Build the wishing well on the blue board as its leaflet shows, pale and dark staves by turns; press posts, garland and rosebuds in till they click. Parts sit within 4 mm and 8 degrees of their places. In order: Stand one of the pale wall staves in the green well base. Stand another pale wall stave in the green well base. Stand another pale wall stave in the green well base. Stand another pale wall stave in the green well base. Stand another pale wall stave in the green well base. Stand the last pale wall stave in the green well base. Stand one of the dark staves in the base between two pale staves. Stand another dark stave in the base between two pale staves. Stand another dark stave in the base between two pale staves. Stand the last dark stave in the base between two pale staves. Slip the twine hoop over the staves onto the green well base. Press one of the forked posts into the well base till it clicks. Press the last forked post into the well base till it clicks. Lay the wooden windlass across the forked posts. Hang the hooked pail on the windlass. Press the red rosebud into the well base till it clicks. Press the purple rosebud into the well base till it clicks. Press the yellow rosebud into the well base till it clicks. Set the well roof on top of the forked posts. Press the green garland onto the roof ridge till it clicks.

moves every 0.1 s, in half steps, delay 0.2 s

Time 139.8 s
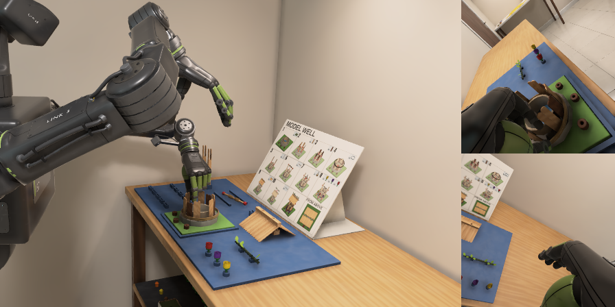C515 R484549511500600500599500515096t515488623i521606624m504606625r487607622l472604602e468525434 L475629608504599488457513589007t516469624i515437625m507456568r490460561l478460555e393576625

Lr500500502l500500502
Lr500500502
hold
L499492498r500499501
L499486498t500501500
L499476498
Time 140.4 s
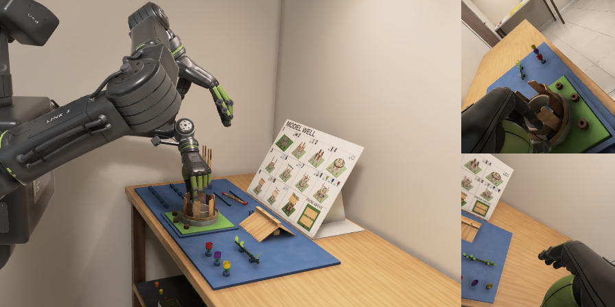C515 R484549511500600500599500515096t515488623i521606624m504606625r487607622l472604602e468525434 L475629608504599488457513589007t515469625i515437626m507457574r490461565l479461559e393576625

L498466497
L499458498502498499500t500501500i500499500
L497452499503496501500t500501500
L497452502507490503500t500502500i500498500
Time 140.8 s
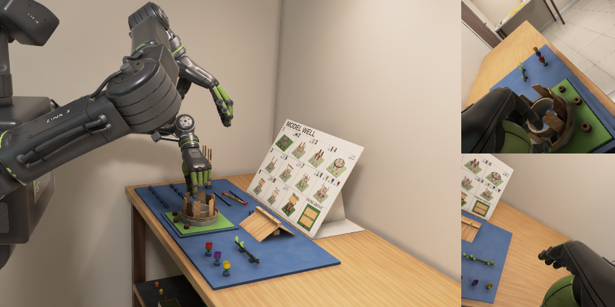C515 R484549511500600500599500515096t515488623i521606624m504606625r487607622l472604602e468525434 L475625608504599488457513589008t515470625i515437626m507457574r490460566l479461559e393575625

L498458504510484505500
L498466504512484504500t500502500i500498500
L498474504511486502500
L499482503507488503500
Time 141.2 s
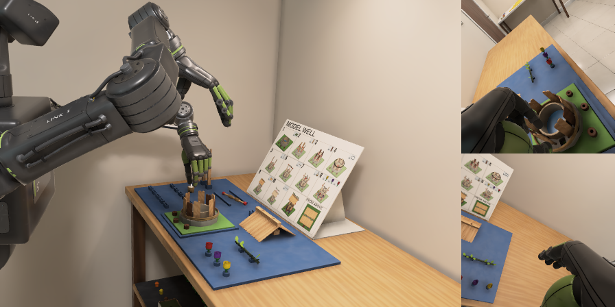C515 R484549511500600500599500515096t515488623i521606624m504606625r487607622l472604602e468525434 L474616609503600493450507586011t515472625i515435626m507457574r490460566l479461559e391571626

L498488501505492504500
L497492499504496502500
hold
hold
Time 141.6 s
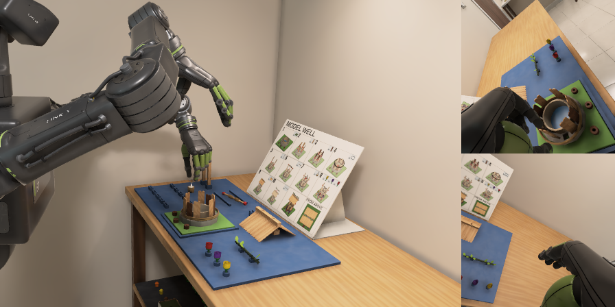C515 R484549511500600500599500515096t515488623i521606624m504606625r487607622l472604602e468525434 L474612610501600499443501582012t515473625i515434626m507457574r490460566l479461559e390570626

hold
L506498498500496500500
L516500499500492500500
L528502499500486500500
L536502501500480500500e524500496
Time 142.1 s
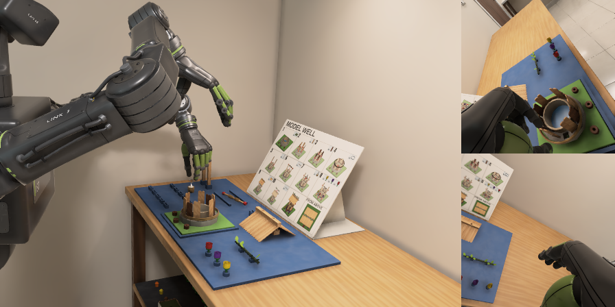C515 R484549511500600500599500515096t515488623i521606624m504606625r487607622l472604602e468525434 L475612610500600500441500581012t515473625i515434626m507457574r490460566l479461559e390570626

L543502501502476499500
L548502500502476499500
L545510500500476500500
L540516500500478500500
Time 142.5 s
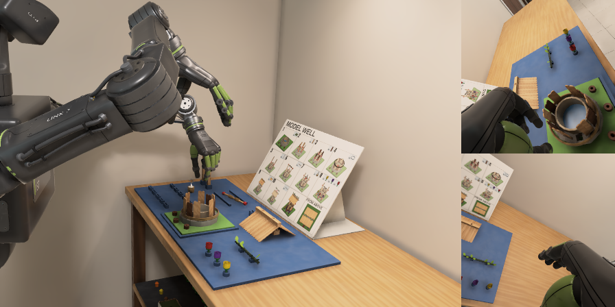C515 R484549511500600500599500515096t515488623i521606624m504606625r487607622l472604602e468525434 L483612611500600500430500572012t515473625i515434626m507457574r490460566l479461559e394570626

L528528499502484499500
L512540497502492499500
L502546496
L501546497
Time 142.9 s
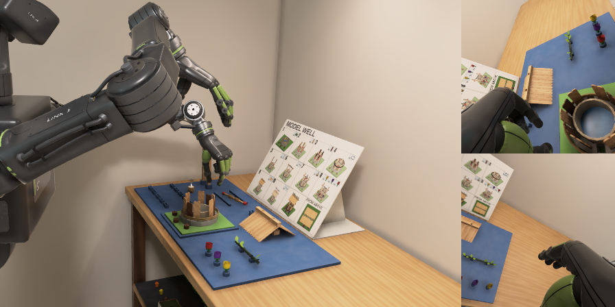C515 R484549511500600500599500515096t515488623i521606624m504606625r487607622l472604602e468525434 L492617611500600500420500560012t515473625i515434626m507457574r490460566l479461559e400573624

L498546497
L498544497
L498536497
L497528495
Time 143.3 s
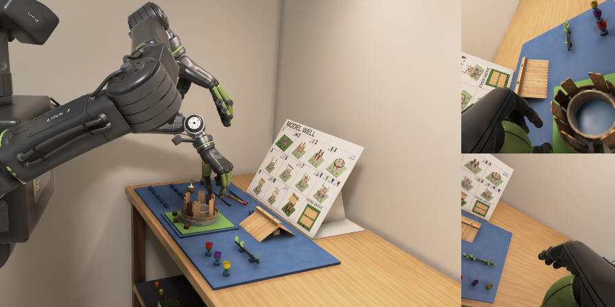C515 R484549511500600500599500515096t515488623i521606624m504606625r487607622l472604602e468525434 L492628611500600500420500559012t515473625i515434626m507457574r490460566l479461559e401576623

L493516493
L492506491
hold
L498498497
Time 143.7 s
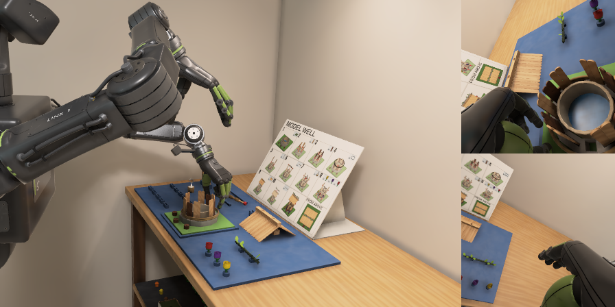C515 R484549511500600500599500515096t515488623i521606624m504606625r487607622l472604602e468525434 L492634610500600500420500559012t515473625i515434626m507457574r490460566l479461559e400578623

hold
hold
L497496495
L494496494
L494498494
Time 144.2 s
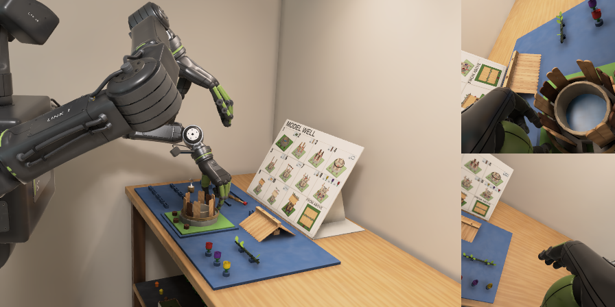C515 R484549511500600500599500515096t515488623i521606624m504606625r487607622l472604602e468525434 L491635610500600500420500559012t515473625i515434626m507457574r490460566l479461559e400578623

L494498494
L496498493
L496496493
hold
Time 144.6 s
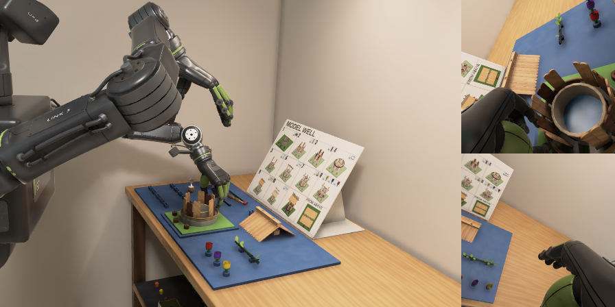C515 R484549511500600500599500515096t515488623i521606624m504606625r487607622l472604602e468525434 L490635609500600500420500559012t515473625i515434626m507457574r490460566l479461559e399578623

L495498496
L498498497
hold
hold
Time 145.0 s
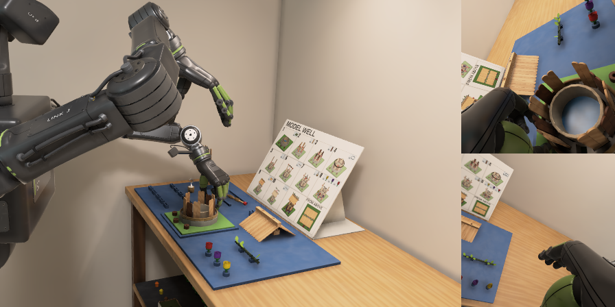C515 R484549511500600500599500515096t515488623i521606624m504606625r487607622l472604602e468525434 L490635608500600500420500559012t515473625i515434626m507457574r490460566l479461559e398578623

hold
L498496497
L500496496
L500498496
L500498496
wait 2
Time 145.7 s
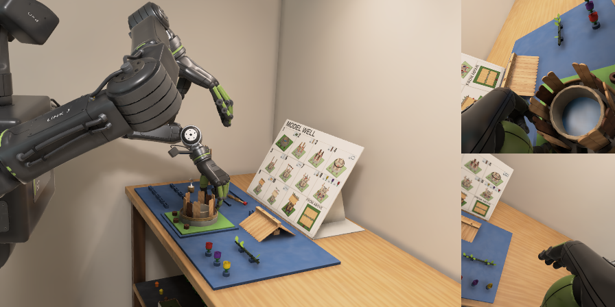C515 R484549511500600500599500515096t515488623i521606624m504606625r487607622l472604602e468525434 L490635608500600500420500559012t515473625i515434626m507457574r490460566l479461559e399578623

L502492503
L505486508
L508472509
L507458507
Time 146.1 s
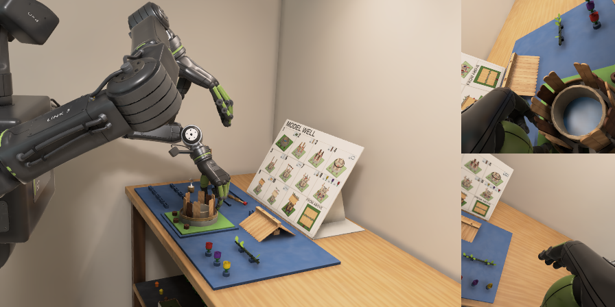C515 R484549511500600500599500515096t515488623i521606624m504606625r487607622l472604602e468525434 L491634608500600500420500559012t515473625i515434626m507457574r490460566l479461559e399578623

L506440506e507478503
L502430506500498500500
L497426514500492500500
L496432524500484500500
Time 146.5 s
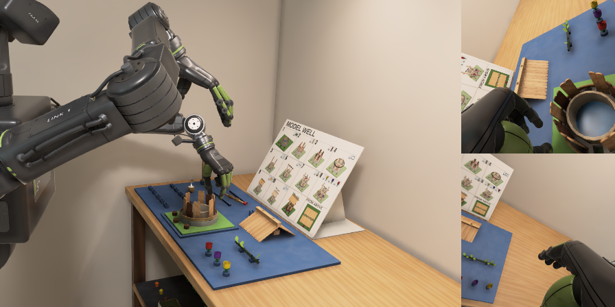C515 R484549511500600500599500515096t515488623i521606624m504606625r487607622l472604602e468525434 L493624610500600500419500559012t515473625i515434626m507457574r490460566l479461559e401576623

L497446535500476500500
L494464542500470500500t500501500i500499500
L492472546500468500500
L492470546500468500500
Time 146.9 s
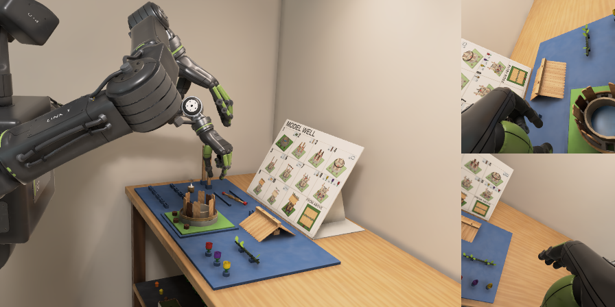C515 R484549511500600500599500515096t515488623i521606624m504606625r487607622l472604602e468525434 L492613616500600500413500550012t515473625i515434626m507457574r490460566l479461559e399571625

L492470546500468500500
L492472543502468499500
L492474543502468499500
L492474543500468500500t500501500i499499500
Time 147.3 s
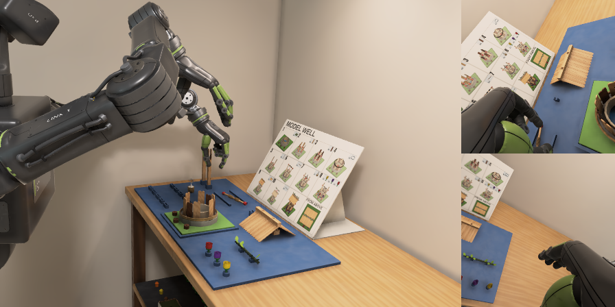C515 R484549511500600500599500515096t515488623i521606624m504606625r487607622l472604602e468525434 L491606627500600500403500525014t515474625i516433626m507457574r490460566l479461559e395569626

L493474545500468500500
L492474546500468500500t500501500i500499500
L491474549500468500500i500499500
L489478550503470501500
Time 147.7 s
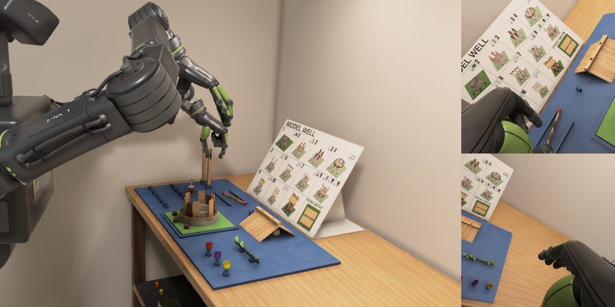C515 R484549511500600500599500515096t515488623i521606624m504606625r487607622l472604602e468525434 L489601637500600499400500500014t515474625i515432626m507457574r490460566l479461559e393567626

L489484560503470501500
L488488570500472500500
L488492574500476500500
L488496574502478499500
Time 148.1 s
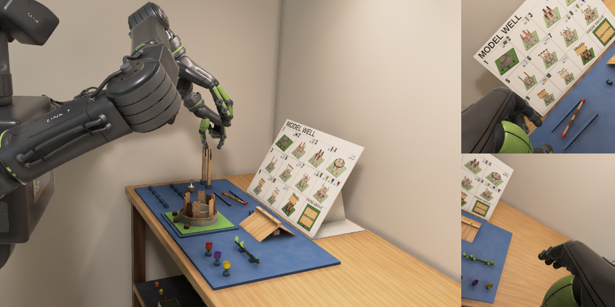C515 R484549511500600500599500515096t515488623i521606624m504606625r487607622l472604602e468525434 L487598650500600500403500477015t515474625i515432626m507457574r490460566l479461559e393566626

L491502570502480499500e519494497
L491508563500480500500
L492522543502486499500
L495536522503494501500
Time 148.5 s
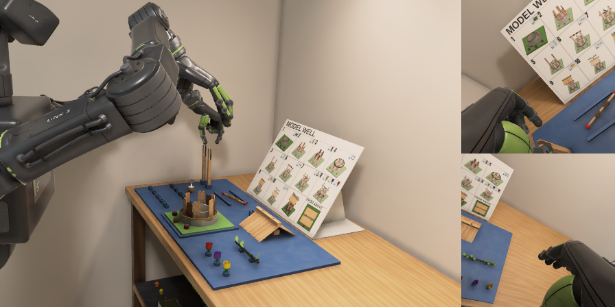C515 R484549511500600500599500515096t515488623i521606624m504606625r487607622l472604602e468525434 L486598667500600499408500461015t515474625i515432626m507457574r490460566l479461559e397565626

L494538509
L497530499
L496520498
L498512497
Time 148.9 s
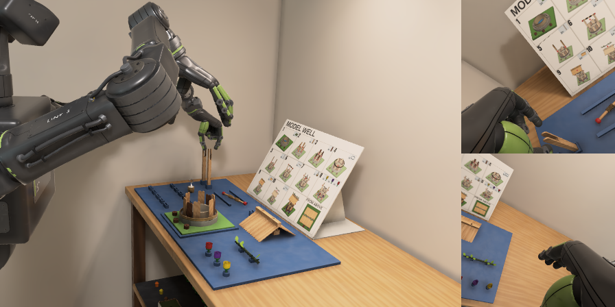C515 R484549511500600500599500515096t515488623i521606624m504606625r487607622l472604602e468525434 L485606672500600500410500457015t515474625i515432626m507457574r490460566l479461559e398567625

L498506497
L498500497
hold
hold
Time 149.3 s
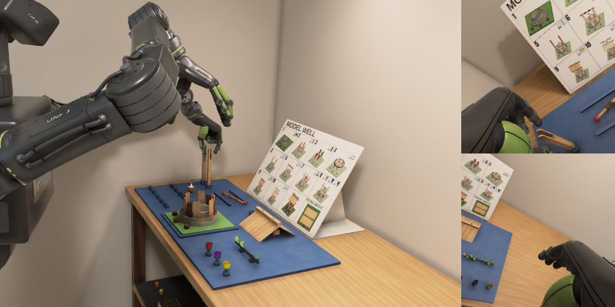C515 R484549511500600500599500515096t515488623i521606624m504606625r487607622l472604602e468525434 L485609672500600500410500457015t515474625i515432626m507457574r490460566l479461559e398568625

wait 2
Lt500494500i500506500
hold
Lt500494500i500506500
Lt500495500i501506500
Lt500495500i501506500
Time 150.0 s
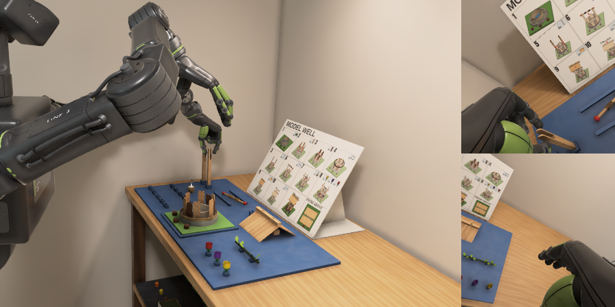C515 R484549511500600500599500515096t515488623i521606624m504606625r487607622l472604602e468525434 L485609672500600500410500457008t515470625i515437626m507457574r490460566l479461559e398568625

Lt500495500i501506500
Lt500495500i501506500
Lt500496498i500504498
Lt501492497i501508497m500500498r500500498l500500498
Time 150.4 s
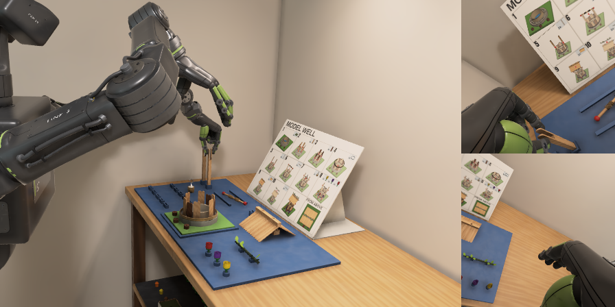C515 R484549511500600500599500515096t515488623i521606624m504606625r487607622l472604602e468525434 L485609672500600500410500457001t515465625i516442626m507457574r490460566l479461559e398568625

Lt502487495i502512495m500500497r500500497
Lt501488496m500500497l501500497
Lm500500497r500500497
Lm500500497r500500497l501499498
